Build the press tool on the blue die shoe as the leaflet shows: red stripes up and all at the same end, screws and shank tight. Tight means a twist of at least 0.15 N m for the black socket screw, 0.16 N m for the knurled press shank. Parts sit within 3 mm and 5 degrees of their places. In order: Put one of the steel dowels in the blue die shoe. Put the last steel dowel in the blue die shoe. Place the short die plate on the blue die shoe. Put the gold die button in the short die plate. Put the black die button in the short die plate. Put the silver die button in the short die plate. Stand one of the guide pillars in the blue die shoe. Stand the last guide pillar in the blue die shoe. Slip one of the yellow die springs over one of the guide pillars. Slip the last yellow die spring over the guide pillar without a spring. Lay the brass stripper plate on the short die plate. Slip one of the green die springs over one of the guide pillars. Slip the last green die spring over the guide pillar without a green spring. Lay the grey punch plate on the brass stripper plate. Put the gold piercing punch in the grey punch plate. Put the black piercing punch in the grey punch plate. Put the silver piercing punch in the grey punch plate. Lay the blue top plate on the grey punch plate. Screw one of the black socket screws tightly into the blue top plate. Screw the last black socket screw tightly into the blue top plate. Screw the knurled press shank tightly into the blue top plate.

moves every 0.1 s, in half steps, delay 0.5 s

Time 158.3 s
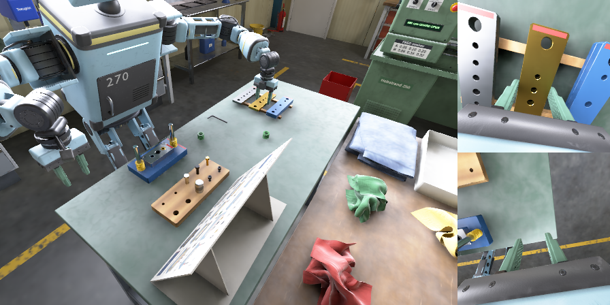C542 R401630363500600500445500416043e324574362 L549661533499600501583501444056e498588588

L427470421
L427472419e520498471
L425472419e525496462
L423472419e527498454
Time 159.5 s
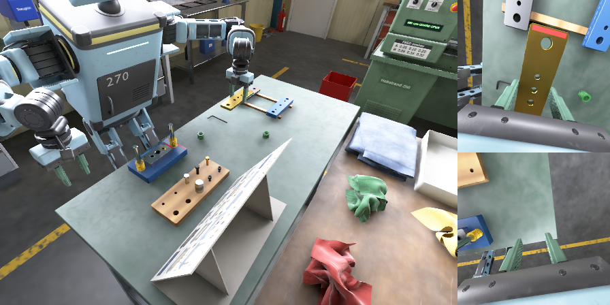C542 R401629363500600500445500416043e324574362 L512638494500600501583501444056e507586573

L427472419e505490396
L427474421e497488394
L425472421e489486393
L425472421e481484395
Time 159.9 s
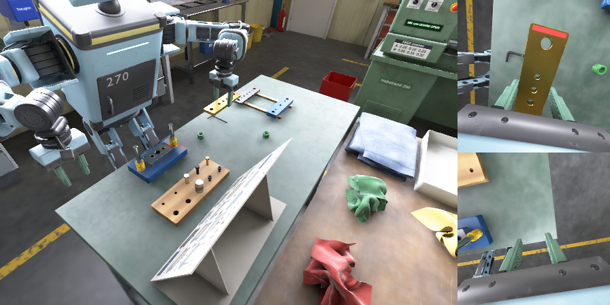C542 R401630363500600500445500416043e324574362 L496634477500600501583501444056e512585554

L425474423e473484396
L425472421e467482398
L423470421498500500500e458480401
L423472423e452480405
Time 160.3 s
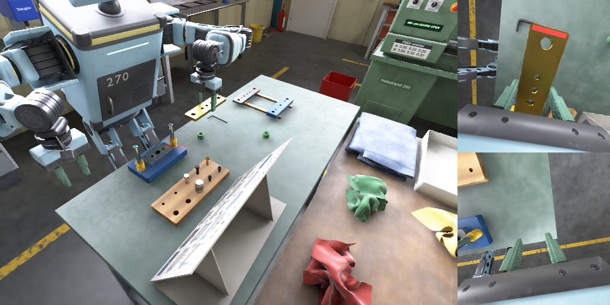C542 R401630363500600500445500416043e324574362 L480629459500600501583501444056e513584531

L425470421e444478408
L425480421e438484414
L431492425e437490424
L440512438e444502438
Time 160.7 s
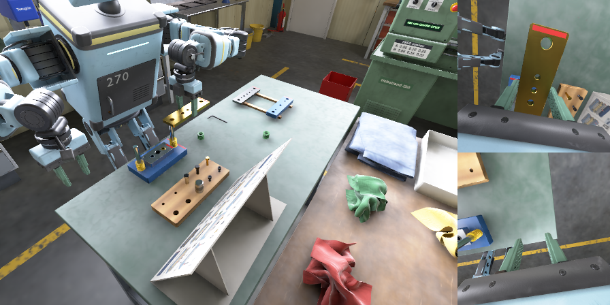C542 R401630363500600500445500416043e324574362 L463624442499600501583501444056e508581508

L462528461e464514464
L483532483e485516485
L498530496e498514498
L502520500e502512500
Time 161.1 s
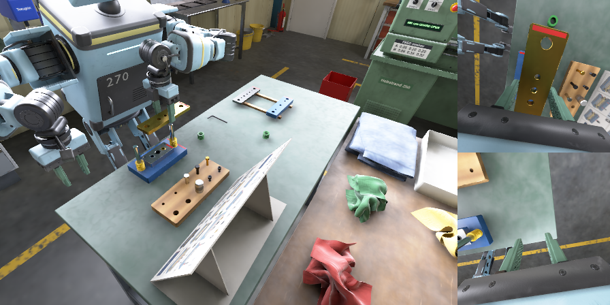C542 R401629363500600500445500416043e324574362 L447620425500600501583501444056e495577487

L502504500e502504502
hold
L500494500
hold
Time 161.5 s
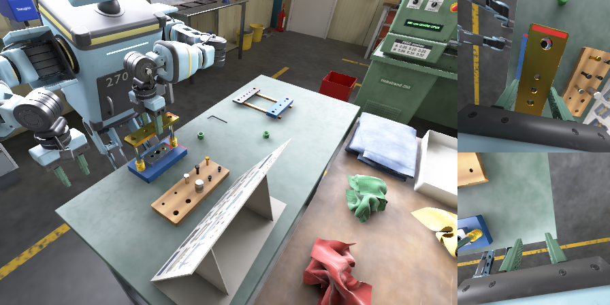C542 R401630363500600500445500416043e324574362 L440627417500600500583500444056e487579478

hold
hold
hold
L496492500
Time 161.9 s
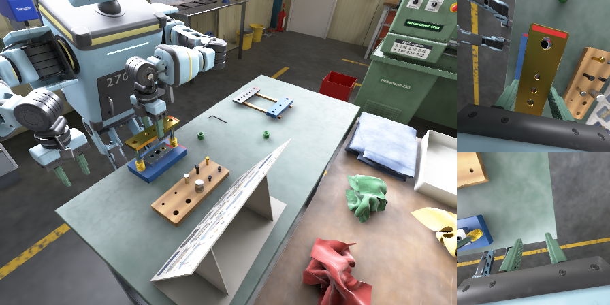C542 R401629363500600500445500416043e324574362 L440629417500600500583500444056e487581478

L496492500500502498500
hold
L500496502500500500500
L500498502
L500500500
L500500500
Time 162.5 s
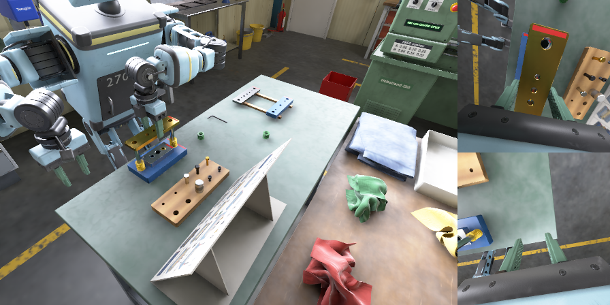C542 R401630363500600500445500416043e324574362 L439630417500600500583500444056e487582478

L498502500
L498502502
L498502502
L500502500
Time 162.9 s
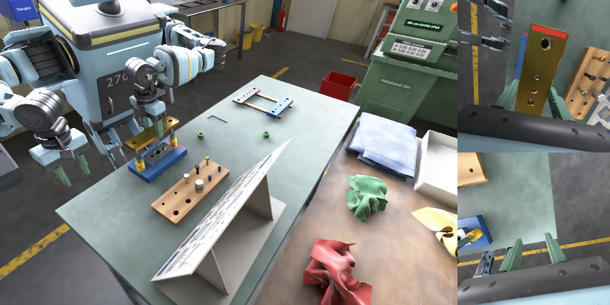C542 R401630363500600500445500416043e324574362 L440630417500600500583500444056e487582478

L500500500
hold
hold
L500506500
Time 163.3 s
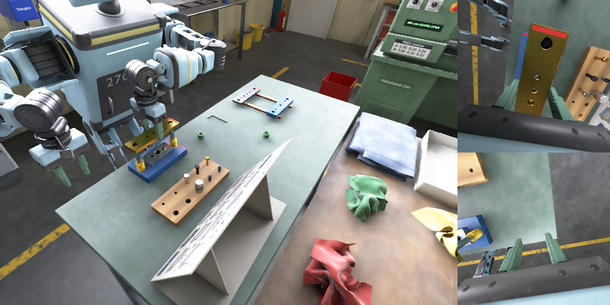C542 R401630363500600500445500416043e324574362 L439632417500600500582500443056e487583478

L500518500
L500532502
L500538502e500518502
L500538502e500518502
